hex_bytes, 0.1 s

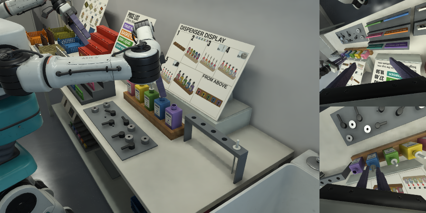R 9 477 915, 26 97 3, -10 0 99, 26. L -356 355 1237, 59 77 -22, -32 48 81, 128. Base. Camera 1445, 0 51 86, 100 0 0

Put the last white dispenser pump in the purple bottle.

7D07E4789800800800CCB800800800800800800000800800800
